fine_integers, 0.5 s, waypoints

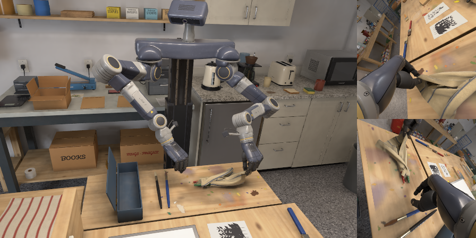R 446 -116 78, 0 0 -100, 72 70 0, 3, tips 15 34 124, 16 60 125, 7 44 74, -10 40 66, -21 39 60. L 515 183 82, 0 0 -100, -98 -20 0, 0, tips 15 -39 125, 18 -52 126, 6 -45 63, -10 -43 56, -22 -42 51. Base. Camera 1336 -342 777, -87 21 -44, 21 98 5
44602,-11621,7785,12207,28926,22,314,1477,3371,12384,1558,6004,12503,659,4366,7397,-954,3994,6621,-2098,3908,5983,51454,18345,8188,24283,-19913,-65,0,1535,-3855,12537,1772,-5195,12585,647,-4493,6252,-1048,-4298,5571,-2208,-4163,5067,0,0,0

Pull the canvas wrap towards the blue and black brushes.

44615,-11658,7760,12210,28924,32,337,1482,3390,12397,1515,5997,12504,657,4371,7374,-960,4003,6583,-2076,3901,5986,52350,17615,9324,24275,-19915,46,0,1637,-5436,11980,1925,-3743,12015,648,-4496,6243,-1071,-4328,5557,-2165,-4161,5059,0,11,0
